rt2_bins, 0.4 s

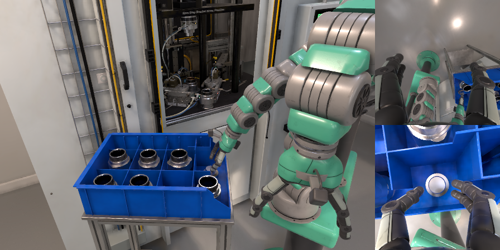R 354 274 43, 39 19 -90, 45 -89 0, 54, tips 0 -36 145, 12 35 146, -12 35 146. L -22 627 292, 0 0 -100, 95 32 0, 126, tips 0 75 145, 12 -74 147, -12 -74 147. Camera -64 1004 667, 52 -71 -47, -82 -58 -4

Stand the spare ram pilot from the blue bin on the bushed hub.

0 132 131 109 128 128 128 146 128 128 128 128 128 128 128 128 128 128 128 128 128 128 128 0 128 128 128 128 128 128 128 128 128
